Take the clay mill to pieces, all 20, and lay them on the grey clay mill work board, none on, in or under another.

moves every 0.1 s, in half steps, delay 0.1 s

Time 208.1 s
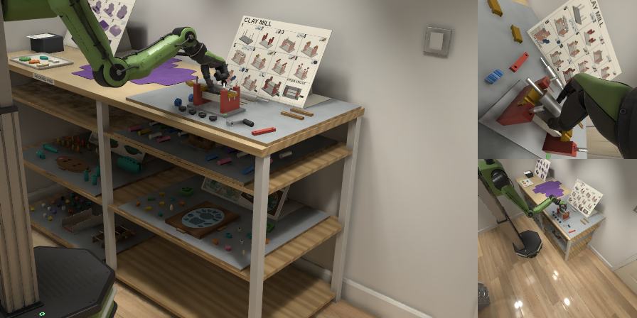C522 R488638754532593480564495577021t515521625i515573625m506543574r490540566e406612697

Rt500505500i500496500
Rt500505500i500496500
Rt500505500i500496500
Rt500505500i500496500
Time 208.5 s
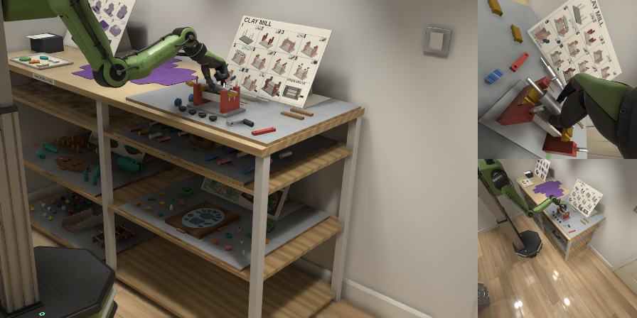C522 R488638754532593480564495577012t515528625i515568625m506543574r490540566e406612697

Rt500503500i500501500
Rt501510497i501490498m500500499r500500499
Rt502520492i503480493m500500497r500500497
Rt503528488i505472489
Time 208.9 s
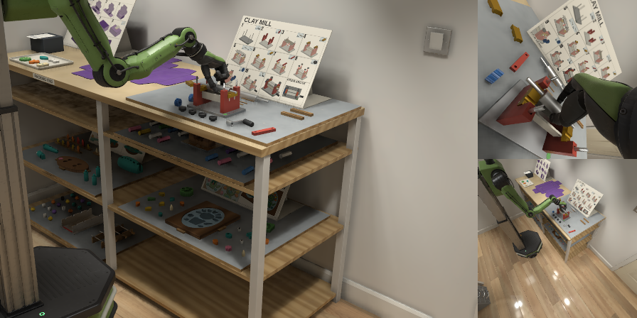C522 R488638754532593480564495577008t515531625i515566625m507543573r490540565e406612697

Rm500500497r500500497
R500488502m500500497r500500497
R500472504t502521491m500500497
R500450504498498498500t502518492i495490495m500500497r500500497
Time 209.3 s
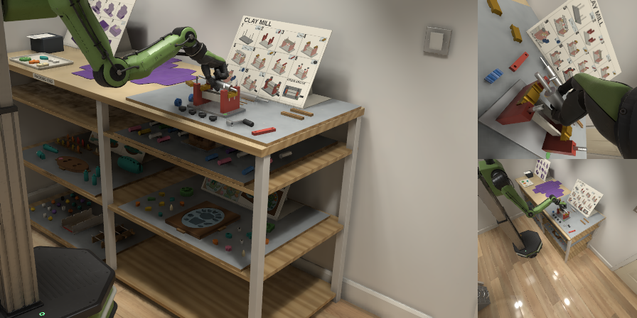C522 R488637754532593480564495577000t517540621i525551621m507544568r490540561e406612697

R498430502
R506428510500500498500t503518492i496489495m500500497r500501497
R523442523502502498500t504519492m500501498
R544472540506502500500
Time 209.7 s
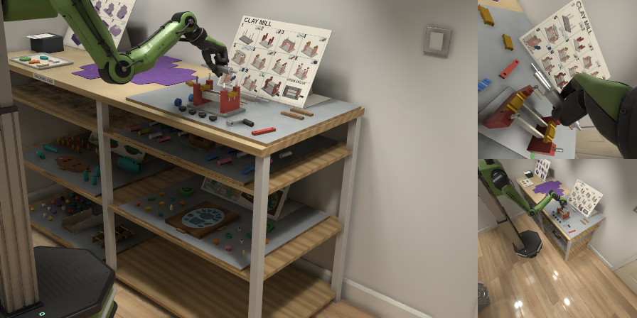C522 R489624755533592479564494577000t516541622i518553621m507544564r490541558e410610699

R561508557508502502500t504521491i502487495r500501499
R567538563510502502500
R565556561510502502500
R548574548508502502500i503485494r500501499
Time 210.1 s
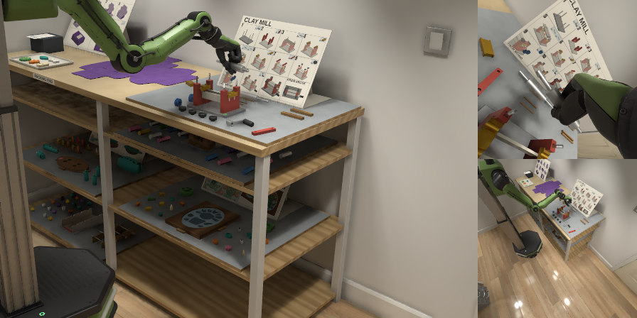C522 R502627767532593484565491576000t517542622i517554622m507545563r490542557e417604709

R527590527504500502500
R511594512
R502584504502498500500i500484493
R498562500502500500500
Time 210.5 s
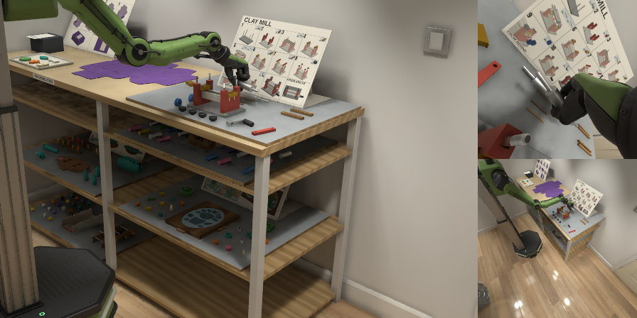C522 R507645772530594486565490575000t518542622i521553622m507545563r490543556e420599715

R496544500
R498524500
R498510500
R498502498500500500500t503520491i499483492
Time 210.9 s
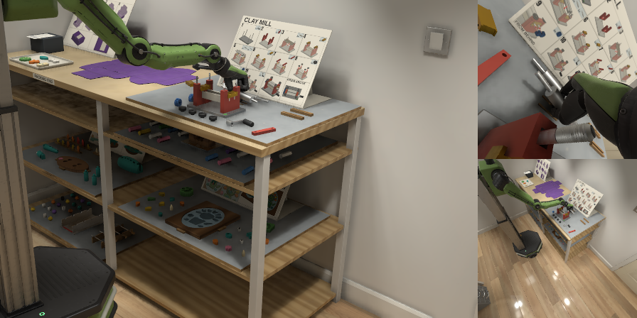C522 R507653772530595487565490575000t518542622i521553623m507545563r490543556e420599716

hold
hold
R498502500t502510496i499490496
Rt500499500i500499500
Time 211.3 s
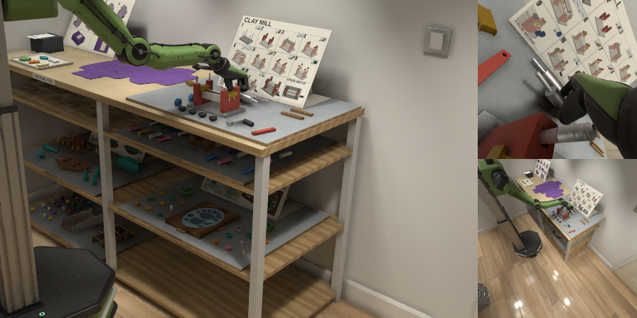C522 R507653772530595487565490575000t517542622i520553623m507545563r490543556e420599716

Rt500498500i501501500
R498502498t500497500i501502500
Rt500496501i500503500
Rt500487502i500510501m500500502r500499502
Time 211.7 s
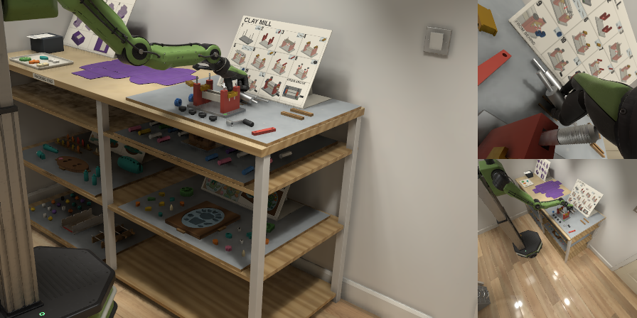C522 R507653772530595487565490575000t517542621i521556623m507545563r490543556e420599716

Rt499481503i498514502m500498507r500499505
Rt498477503i495518502m500499506r500499505
Ri495513501m500500507r500499506
Rt499490501i495504500m500500505r500499505
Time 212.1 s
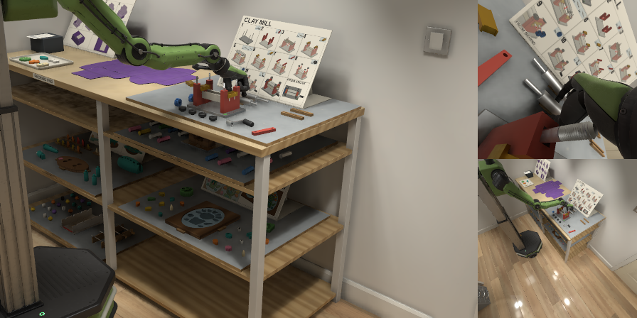C522 R507653772530595487565490575018t515525623i518573625m507544569r490542561e420599716

Rt499493501i498496500r500499504
Rt500494502
Ri501496500
R500504498m500500501
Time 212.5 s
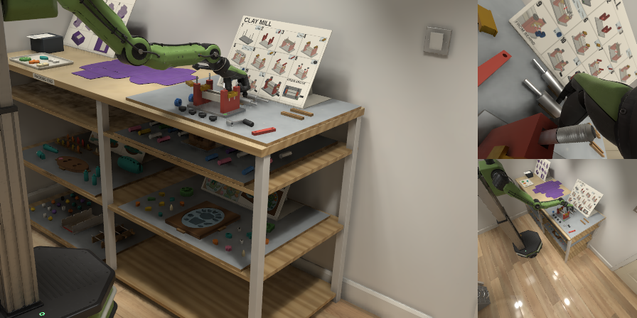C522 R507653772530595487565490575021t515521624i515572625m507544573r490540565e420599716

Rt500496501i500499500
hold
hold
Rt500497500
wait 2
R500490498t500493500i500504500
R500474498t500492500
R502450502500500498500t500497500i500503500
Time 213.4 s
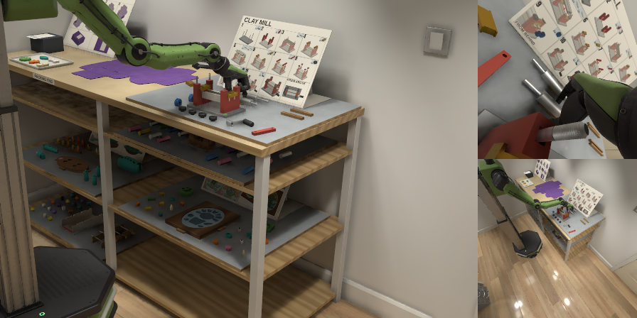C522 R507652772530595487565490575025t515518625i515573625m507544574r490540566e420599716

R500438502t500502500
R500442502t500504500
R500458500
R500478500
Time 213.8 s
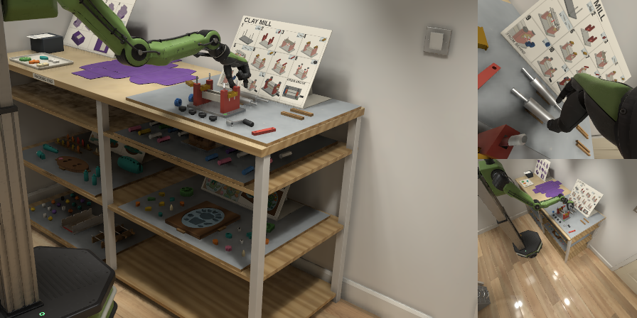C522 R507640772530594487565490575026t515518625i515574625m507544574r490540566e420600715

R500492500
R500498500500500500500
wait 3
Rt500499500i500501501
Rt500493501i501509501m499501511r500499505
Rt500482501i503520501m498513534r499501525
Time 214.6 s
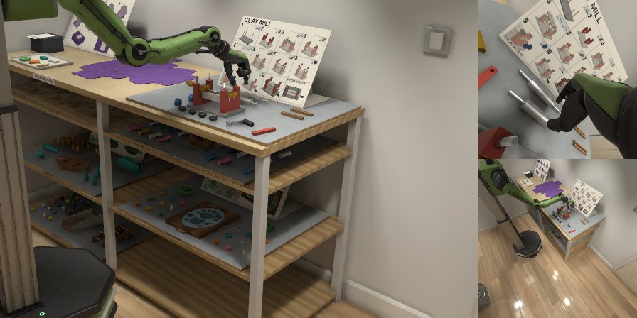C522 R507638772530594486565490575025t515519625i515575625m507544574r490540566e420599715

Rt500474499i505525499m497543547r498527550
Rt500476497i505521497m498557536r497554549
Rm500547515r498563527
Rm500524502r500536505
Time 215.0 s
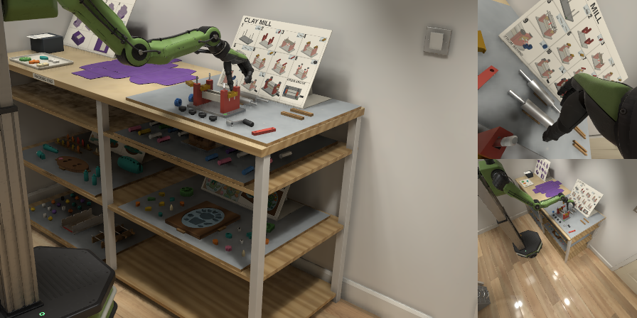C522 R507638772530594486565490575082t515494624i520601625m504582624r488565617e420599715

Rm500509499r500517498
Rr500507499
Rr500505499
hold
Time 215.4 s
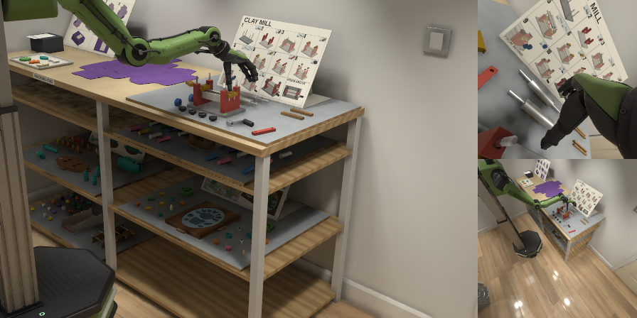C522 R507638772530594486565490575096t515488623i521606624m504606625r487605622e420599715

R500498500t500509502i500494502m500496501r500497500
R500480500t500518502i500483502m500487501r500488500
R500458500500502500500i500484501m500488500r500488500
R499432488502508502500t500512500i500489500m500489500r500489500
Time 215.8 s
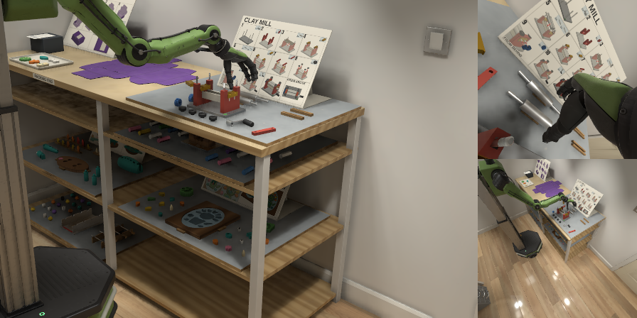C522 R507636772530594486565490575081t515500625i521594626m504598626r488599622e420599715

R497420472506516504500t500510500i500490500m500489500r500488500
R493440442512532509500t500512500i500489500m500488500r500488500
R490474412519548515500t500512500i500489500m500488500r500488500
R489494396523556515500t500510500m500488500r500488500
